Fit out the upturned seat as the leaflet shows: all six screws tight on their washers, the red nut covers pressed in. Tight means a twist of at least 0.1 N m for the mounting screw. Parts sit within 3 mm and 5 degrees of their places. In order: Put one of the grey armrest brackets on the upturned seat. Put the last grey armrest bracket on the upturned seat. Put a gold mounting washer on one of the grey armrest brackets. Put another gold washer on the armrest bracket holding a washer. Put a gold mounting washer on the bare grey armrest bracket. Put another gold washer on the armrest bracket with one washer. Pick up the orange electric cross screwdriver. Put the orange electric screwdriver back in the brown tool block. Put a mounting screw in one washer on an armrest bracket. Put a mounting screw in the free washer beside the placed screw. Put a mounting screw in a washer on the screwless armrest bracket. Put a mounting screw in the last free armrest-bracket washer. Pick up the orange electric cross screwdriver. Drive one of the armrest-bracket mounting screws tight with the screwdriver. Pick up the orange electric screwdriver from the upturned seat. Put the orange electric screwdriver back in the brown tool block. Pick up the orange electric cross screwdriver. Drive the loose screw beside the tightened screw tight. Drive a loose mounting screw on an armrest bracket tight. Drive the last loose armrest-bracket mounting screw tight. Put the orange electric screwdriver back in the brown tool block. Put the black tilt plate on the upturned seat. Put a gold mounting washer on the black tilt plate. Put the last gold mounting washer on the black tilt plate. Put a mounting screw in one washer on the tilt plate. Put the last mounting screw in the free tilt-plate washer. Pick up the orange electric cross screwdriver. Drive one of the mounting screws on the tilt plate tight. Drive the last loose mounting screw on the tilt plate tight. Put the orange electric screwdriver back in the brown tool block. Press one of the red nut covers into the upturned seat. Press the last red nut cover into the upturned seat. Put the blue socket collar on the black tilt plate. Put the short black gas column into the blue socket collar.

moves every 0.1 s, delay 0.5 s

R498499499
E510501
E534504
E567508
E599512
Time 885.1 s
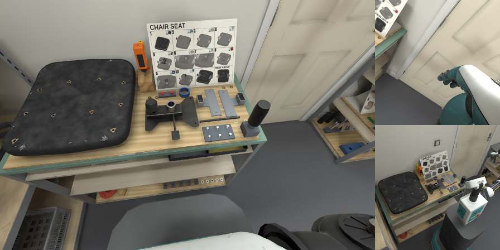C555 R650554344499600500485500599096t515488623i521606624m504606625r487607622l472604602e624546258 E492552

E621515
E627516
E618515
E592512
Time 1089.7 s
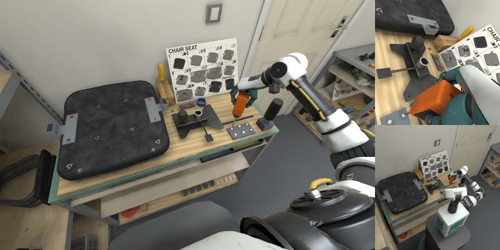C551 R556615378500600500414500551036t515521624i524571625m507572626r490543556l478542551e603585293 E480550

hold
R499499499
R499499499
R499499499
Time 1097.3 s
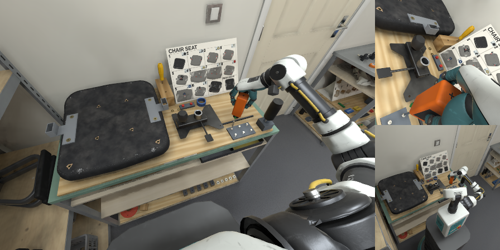C551 R556616378500600501414499551036t515521624i524571625m507572626r490543556l478542551e603585292 E480550

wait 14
R500497499
hold
hold
hold
hold
hold
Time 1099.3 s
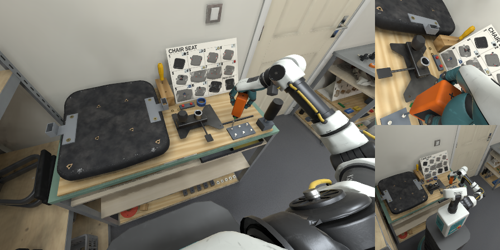C551 R556616377500600501414500551036t515521624i524571625m507572626r490543556l478542551e603586292 E480550

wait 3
R499498499
R499499499
hold
R499499499
R499499499
R499500499
hold
R500500499
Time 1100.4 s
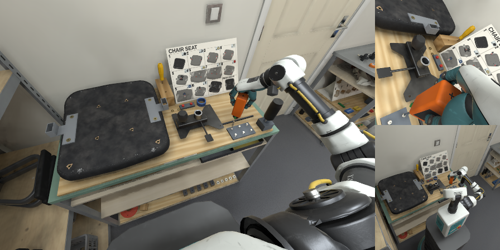C551 R556616378500600501414500551036t515521624i524571625m507572626r490543556l478542551e603586292 E480550

R499497499
hold
hold
hold
hold
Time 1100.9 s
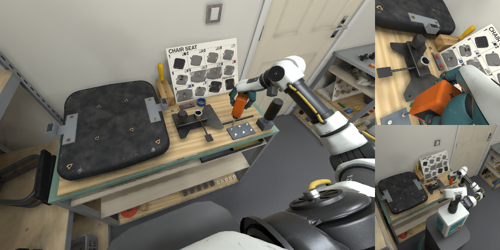C551 R556617378500600502414500551036t515521624i524571625m507572626r490543556l478542551e603586292 E480550

R499498499
R499499499
R499500499
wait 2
R499500500
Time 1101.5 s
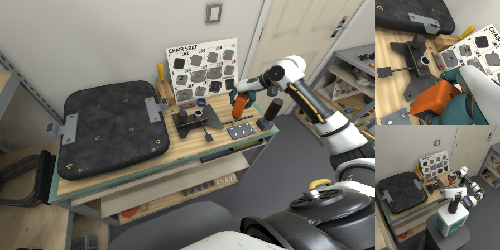C551 R556617378500600501414500551036t515521624i524571625m507572626r490543556l478542551e603586292 E480550

hold
hold
R499500499
hold
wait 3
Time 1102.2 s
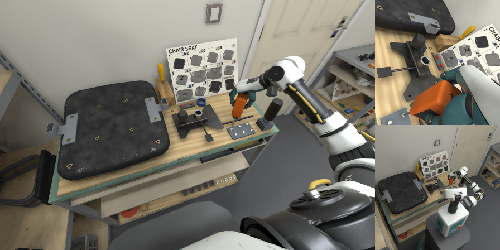C552 R558619373501600502414500551035t515521624i524571625m507572626r490544556l478542551e604589288 E480550

hold
hold
hold
R499499499
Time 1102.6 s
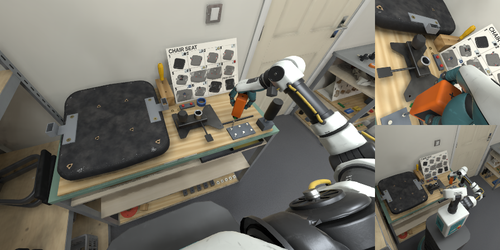C552 R558619373500600502414500551035t514521624i525571625m507572626r490544556l478542551e605588288 E480550

hold
R499500500
hold
hold
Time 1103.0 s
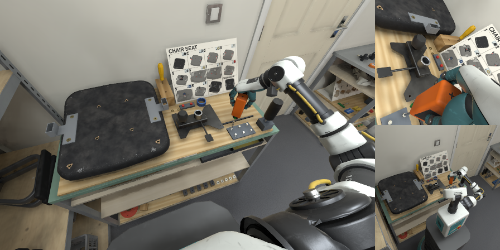C552 R558619373500600502414500551035t514521624i525571625m507572626r490544556l478542551e605588288 E480550

R499499499
hold
hold
R499500500
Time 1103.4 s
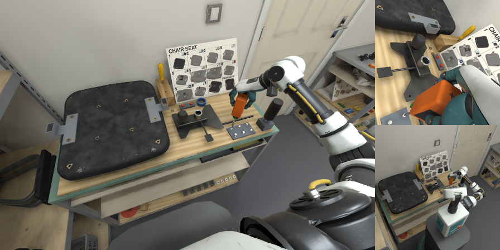C552 R558619373501600502414500551035t514521624i525571625m507572626r490544556l478542551e605588288 E480550

hold
hold
R499499499
hold
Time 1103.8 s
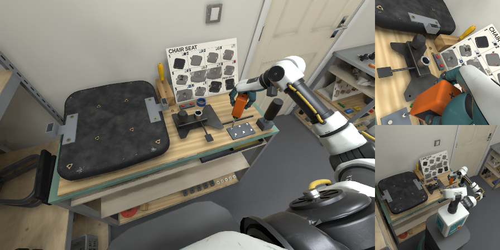C552 R558619373501600501414500551035t514521624i525571625m507572626r490544556l478542551e605588288 E480550

R499499499
hold
hold
R499497499
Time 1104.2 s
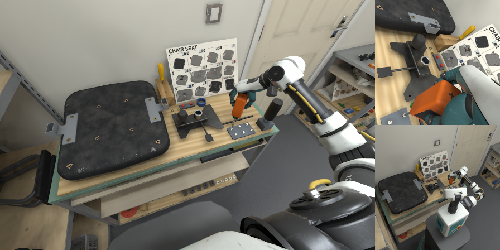C552 R558619373501600501414500551035t514521624i525571625m507572626r490544556l478542551e604589288 E480550

hold
hold
hold
hold
R499498499
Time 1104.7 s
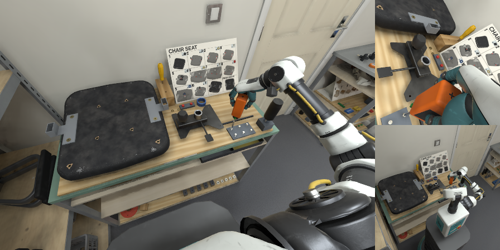C552 R558619373500600501414500551035t514521624i525571625m507572626r490544556l478542551e605588287 E480550

R499499499
R499500499
R499501499
hold
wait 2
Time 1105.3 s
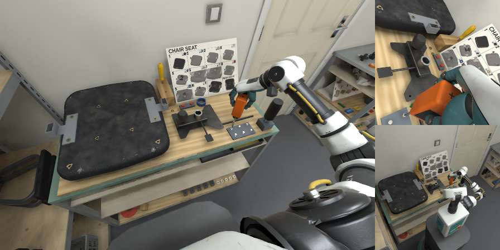C551 R556617377500600501414500551035t514521624i525571625m507572626r490544556l478542551e603586292 E480550

hold
hold
hold
hold
hold
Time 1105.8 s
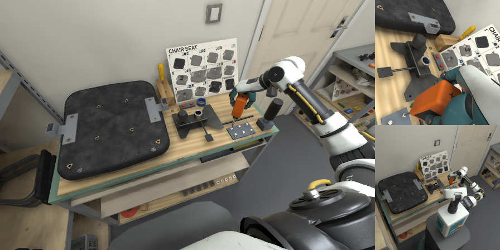C552 R558619373500600502414500551035t514521624i525571625m507572626r490544556l478542551e605588288 E480550

hold
hold
hold
hold
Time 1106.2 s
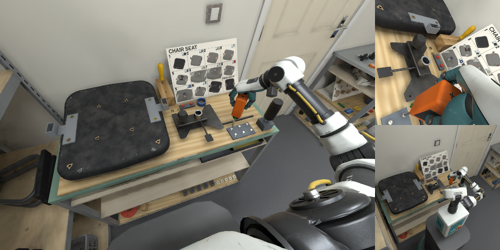C552 R558619373500600502414500551035t514521624i525571625m507572626r490544556l478542551e605588288 E480550

hold
hold
R499500500
R499499500
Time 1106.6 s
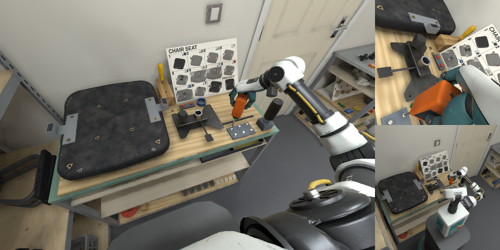C552 R558619373500600502414500551035t514521624i525571625m507572626r490544556l478542551e605588288 E480550

R499498500
R499498499
hold
R499498499
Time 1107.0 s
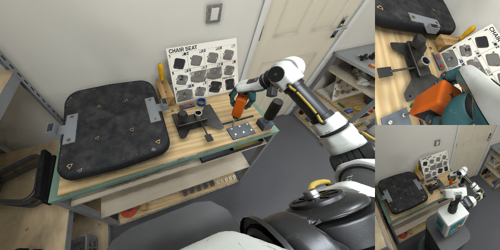C552 R558619373501600502414500551035t514521624i525571625m507572626r490544556l478542551e605588288 E480550

R499497499
hold
hold
R499498499
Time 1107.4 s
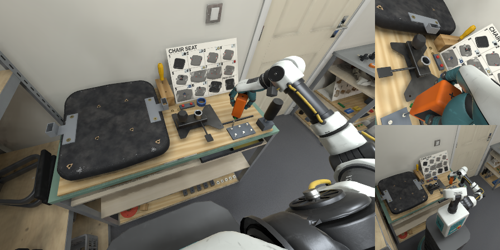C552 R558619373500600501414500551035t514521624i525571625m507572626r490544556l478542551e605588287 E480550

hold
hold
hold
hold
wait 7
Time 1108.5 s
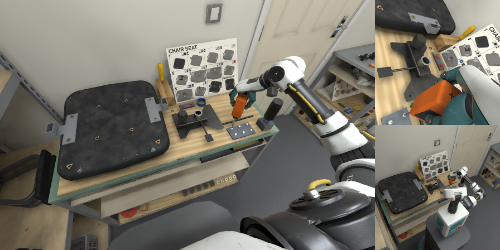C551 R556617377500600501414500551035t514521624i525571625m507572626r490544556l478542551e603586292 E480550

hold
R499497499
hold
hold
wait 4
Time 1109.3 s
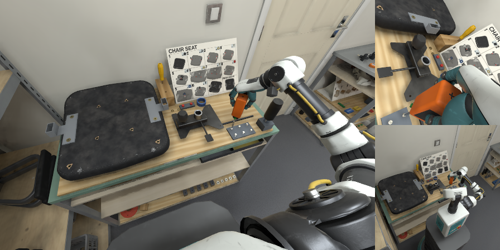C551 R556617377500600501414500551035t514521624i525571625m507572626r490544556l478542551e603586292 E480550

R499498499
hold
hold
hold
hold
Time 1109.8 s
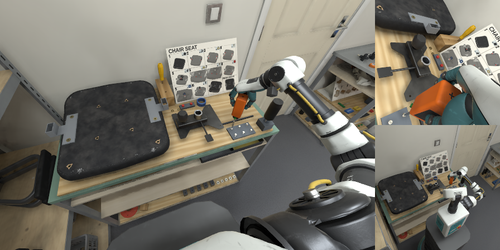C551 R556617377500600501414500551035t514521624i525571625m507572626r490544556l478542551e603586292 E480550

hold
R499497499
hold
hold
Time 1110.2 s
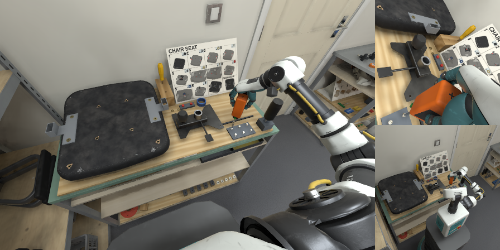C551 R556617377500600501414500551035t514521624i525571625m507572626r490544556l478542551e603586292 E480550

hold
R499496499
R499495499
R499495499
R499495499
R499495499
R499495499
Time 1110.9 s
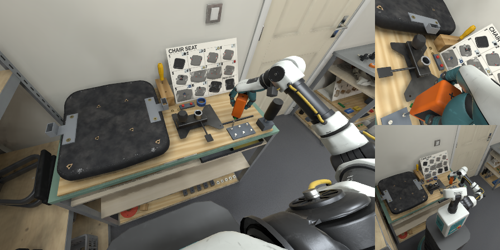C551 R556617377500600501414500551035t514521624i525571625m507572626r490544556l478542551e603586292 E480550

R499495499
R499495499
R499495499
R499495499
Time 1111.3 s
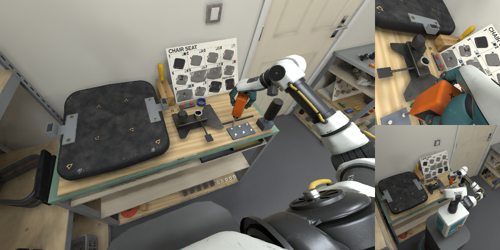C551 R556616377500600501414500551035t514521624i525571625m507572626r490544556l478542551e603585292 E480550

R499495499
hold
R499495499
hold
